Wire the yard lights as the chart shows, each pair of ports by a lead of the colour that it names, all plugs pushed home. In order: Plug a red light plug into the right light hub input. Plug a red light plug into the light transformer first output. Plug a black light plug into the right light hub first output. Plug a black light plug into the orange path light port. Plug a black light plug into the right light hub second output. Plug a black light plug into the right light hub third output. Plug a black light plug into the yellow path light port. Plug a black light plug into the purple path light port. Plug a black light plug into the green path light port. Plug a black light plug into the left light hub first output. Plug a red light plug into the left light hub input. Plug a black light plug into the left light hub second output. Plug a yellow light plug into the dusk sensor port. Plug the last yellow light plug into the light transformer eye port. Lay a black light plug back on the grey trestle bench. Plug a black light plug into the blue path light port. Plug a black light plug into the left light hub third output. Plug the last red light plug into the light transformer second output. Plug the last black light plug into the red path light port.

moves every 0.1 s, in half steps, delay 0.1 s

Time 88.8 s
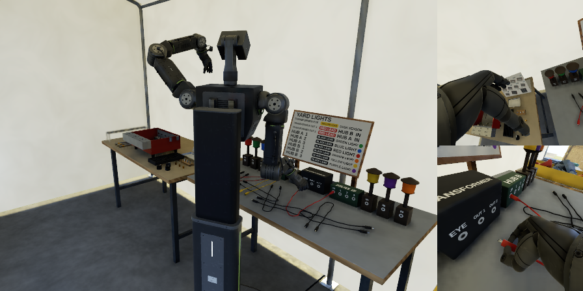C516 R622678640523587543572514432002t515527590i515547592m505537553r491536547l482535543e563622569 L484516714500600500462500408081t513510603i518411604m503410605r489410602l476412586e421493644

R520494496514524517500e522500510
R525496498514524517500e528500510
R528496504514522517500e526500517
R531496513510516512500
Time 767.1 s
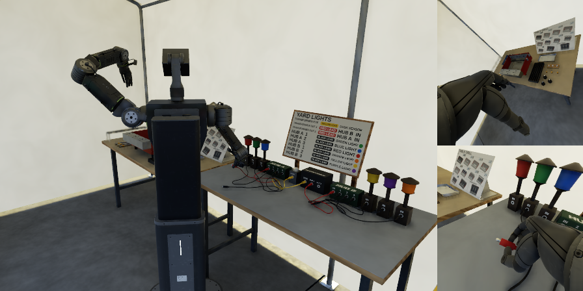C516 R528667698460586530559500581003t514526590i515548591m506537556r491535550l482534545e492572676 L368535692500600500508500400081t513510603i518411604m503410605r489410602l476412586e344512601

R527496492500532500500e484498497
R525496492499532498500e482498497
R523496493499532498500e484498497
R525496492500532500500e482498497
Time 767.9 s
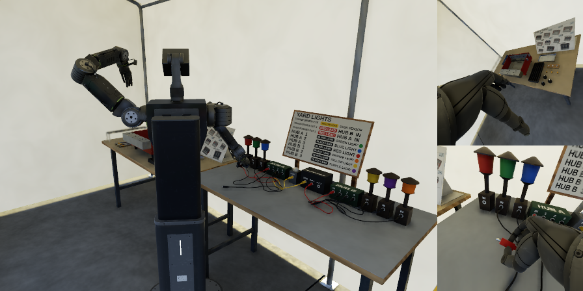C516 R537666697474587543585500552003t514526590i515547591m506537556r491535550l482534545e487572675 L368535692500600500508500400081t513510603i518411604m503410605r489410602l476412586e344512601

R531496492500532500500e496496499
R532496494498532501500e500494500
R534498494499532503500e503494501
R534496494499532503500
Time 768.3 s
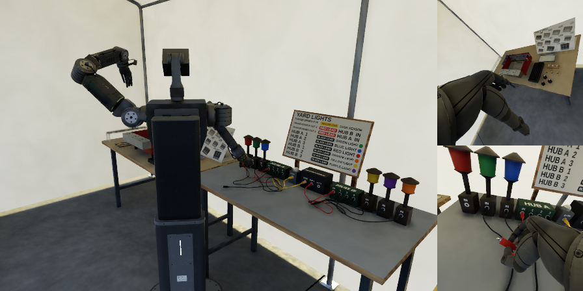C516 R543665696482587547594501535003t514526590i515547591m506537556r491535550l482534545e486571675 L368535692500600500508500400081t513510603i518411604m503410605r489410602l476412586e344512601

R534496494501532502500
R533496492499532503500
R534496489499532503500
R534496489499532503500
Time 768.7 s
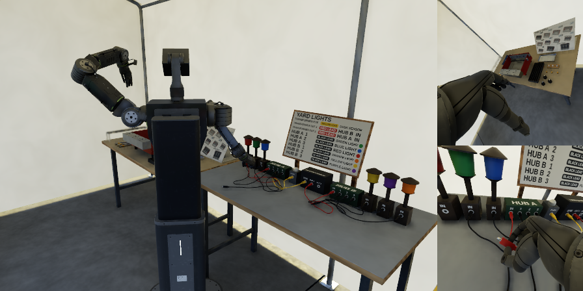C516 R549665695491587549599503514003t514526590i515547591m506537556r491535550l482534545e488569675 L368535692500600500508500400081t513510603i518411604m503410605r489410602l476412586e344512601

R534498489501532502500
R534498489501532504500
R534498489501532504500
R534496487499532504500
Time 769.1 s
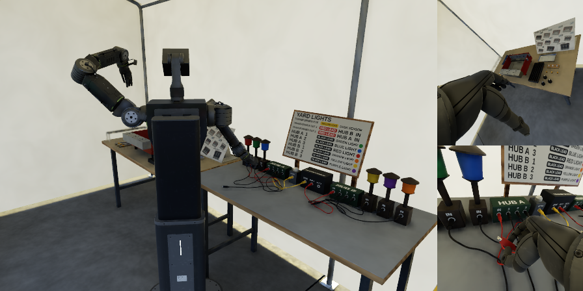C516 R555665693498586550600504497003t514526590i515547591m506537556r491535550l482534545e490568676 L368535692500600500508500400081t513510603i518411604m503410605r489410602l476412586e344512601

R533496485499532503500
R531496484501532502500
R528496483501532502500e513494502
R528496483501532502500e518492503
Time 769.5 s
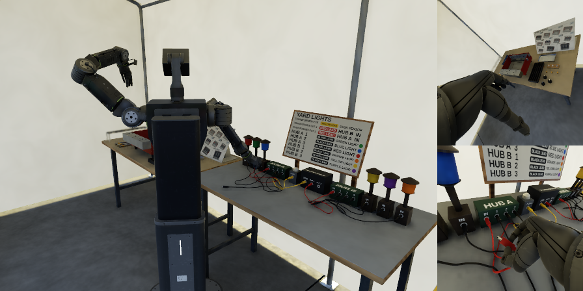C516 R560664691506586550597506478003t514526590i515547591m506537556r491535550l482534545e492566676 L368535692500600500508500400081t513510603i518411604m503410605r489410602l476412586e344512601

R528496483501532502500e518490503
R528498483501532502500e509498501
R529498480501532502500e504504501
R529500478501532502500e502512499
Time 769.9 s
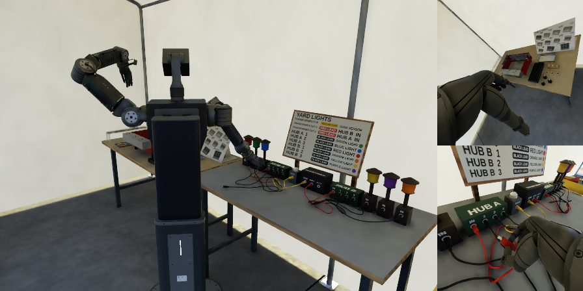C516 R565664689515586548591508459003t514526590i515547591m506537556r491535550l482534545e495565677 L368535692500600500508500400081t513510603i518411604m503410605r489410602l476412586e344512601

R528500476500532500500e496516499
R528498475500532500500e493518498
R525498473500532500500e493522498
R527498473500532500500e489522497
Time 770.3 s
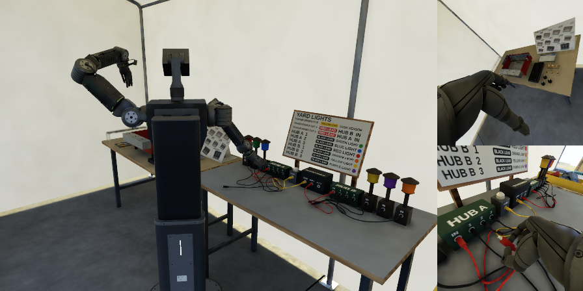C516 R571663684524586544580508440003t514526590i515547591m506537556r491535550l482534545e495567677 L368534692500600500508500400081t513510603i518411604m503410605r489410602l476412586e344512601

R527500473500532500500
R527498473499532498500
R528500468497532499500t501503499i501496498
R530500468497530499500i501497498
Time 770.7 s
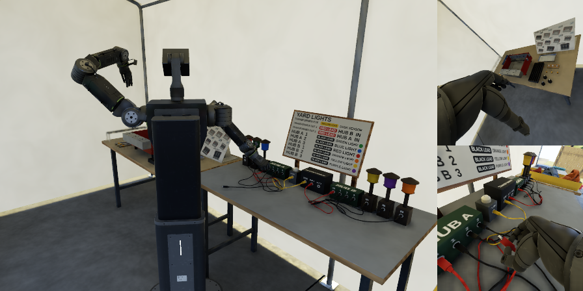C516 R575663680532586539568508428003t514526590i515547591m506537556r491535550l482534545e494570676 L368535692500600500508500400081t513510603i518411604m503410605r489410602l476412586e344512601

R531500465497530499500t501504499i501496498e515520500
R533498464497532499500t500503499i500497499m500500499r500500499e521514500
R534498462497532499500e525512500
R532498463497532497500m499500500r500501500e530512501
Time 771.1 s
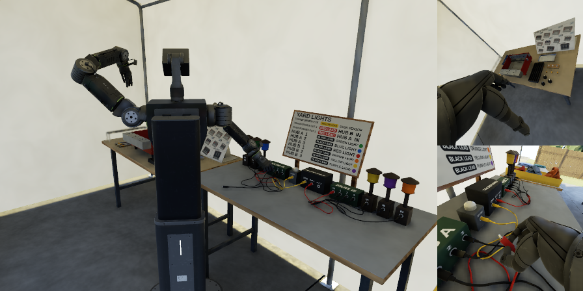C516 R581663674539587531553506416004t515526590i515547592m506537555r491535549l482534545e496573676 L368535692500600500508500400081t513510603i518411604m503410605r489410602l476412586e344512601

R532500463497532497500m500500501r500500501e532512500
R533498464497532497500e532514500
R535498464497532499500e533516498
R534500462496532499500
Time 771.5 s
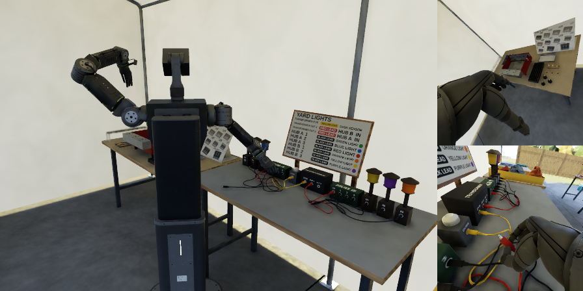C516 R587663668546586521536504407003t515526590i515548592m506537556r491535550l482534545e502575676 L368535692500600500508500400081t513510603i518411604m503410605r489410602l476412586e344512601

R534498460496532499500
R533500458496530499500
R532500461496528499500
R531498465496526499500
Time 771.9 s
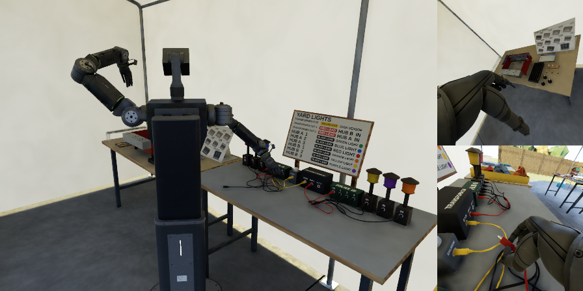C516 R593663660549587509516501401003t515526590i515548592m506537556r491535550l482534545e510579676 L368535692500600500508500400081t513510603i518411604m503410605r489410602l476412586e344512601

R525498473498522501500
R518500478498516501500
R510500484500510500500
hold
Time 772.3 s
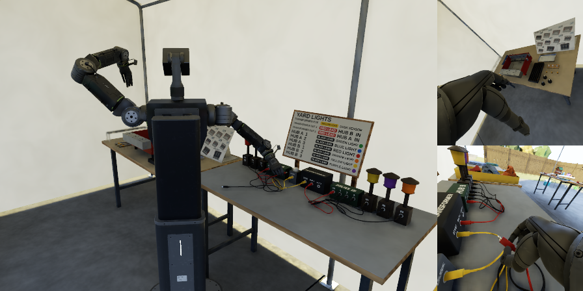C516 R597663656550587502505499400003t515526590i515548592m506537556r491535550l482534545e514580675 L368535692500600500508500400081t513510603i518411604m503410605r489410602l476412586e344512601

R501498496500502500500
hold
R501500497
hold
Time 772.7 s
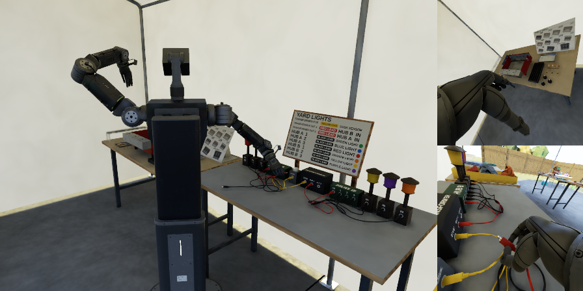C516 R597663655550587501504499400003t515526590i515548592m506537556r491535550l482534545e515580675 L368535692500600500508500400081t513510603i518411604m503410605r489410602l476412586e344512601

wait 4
R499498498
hold
hold
R501500496500502500500t499503499i501496497
R503500495500504500500r500500499
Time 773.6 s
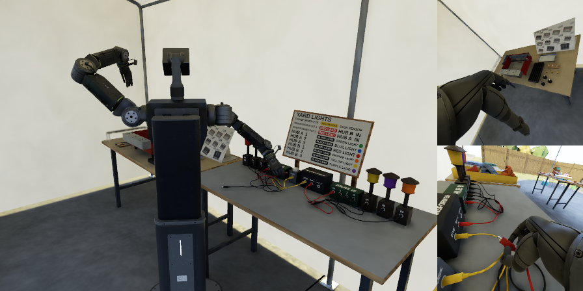C516 R597663655550587501504499400003t515526590i515548592m506537556r491535550l482534545e515580675 L368535692500600500508500400081t513510603i518411604m503410605r489410602l476412586e344512601

R504502492499506498500m500500499
R504502492499508498500
R506502492501512497500
R508502491501516497500
